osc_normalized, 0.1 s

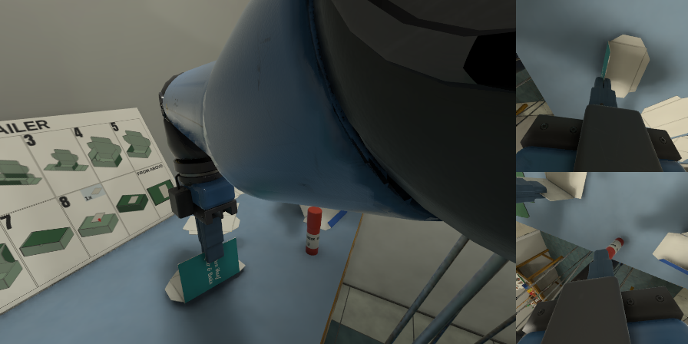R 354 -50 126, -30 46 -84, 46 -70 -55, 0. L 352 154 76, -8 0 -100, 100 0 -8, 0. Base. Camera 70 285 321, 73 -58 -35, -63 -78 -2

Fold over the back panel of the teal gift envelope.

[0.000, 0.000, 0.000, 0.000, 0.000, 0.000, 0.98, -0.004, -0.001, 0.005, 0.003, -0.017, 0.000, 1.00, 0.000, 0.000, 0.000]
